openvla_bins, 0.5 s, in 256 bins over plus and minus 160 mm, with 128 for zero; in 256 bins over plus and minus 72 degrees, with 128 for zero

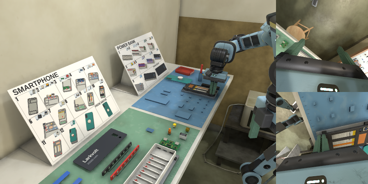R 407 -1 1205, 0 89 46, -86 -24 45, 3. L 318 141 543, 1 89 46, 8 46 -88, 110. Base. Camera 1418, 0 -89 -46

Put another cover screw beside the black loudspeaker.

127 129 128 128 128 128 41 128 128 128 128 128 128 255 128 128 128
